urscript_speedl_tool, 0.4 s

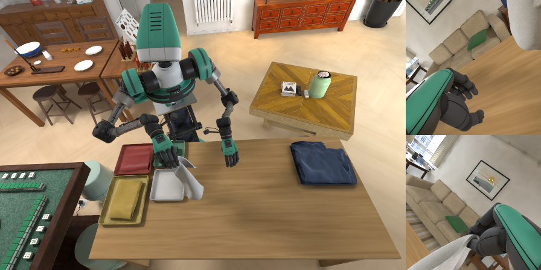R -177 700 403, 29 81 -51, 40 -59 -70, 0, tips 15 38 125, 20 51 126, 4 48 126, -12 47 122, -28 49 110. L 47 954 542, 4 97 -24, -16 24 96, 30, tips 15 -24 124, 21 -69 125, 4 -69 125, -12 -70 121, -27 -72 109. Base. Camera 1108, -7 79 61, 100 9 0

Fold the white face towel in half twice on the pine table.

speedl(in_tool([0.002, 0.001, -0.001, 0.00, 0.00, 0.00]), a=5) # right
rq_move(255) # right
set_thumb([0.000, 0.000, 0.000]) # right
set_index([0.000, 0.000, 0.000]) # right
set_middle([0.000, 0.000, 0.000]) # right
set_ring([0.000, 0.000, 0.000]) # right
set_little([0.000, 0.000, 0.000]) # right
speedl(in_tool([0.000, 0.000, 0.000, 0.00, 0.00, 0.00]), a=5) # left
rq_move(176) # left
set_thumb([0.000, 0.000, 0.000]) # left
set_index([0.000, 0.000, 0.000]) # left
set_middle([0.000, 0.000, 0.000]) # left
set_ring([0.000, 0.000, 0.000]) # left
set_little([0.000, 0.000, 0.000]) # left
set_base([0.000, 0.000, 0.000])
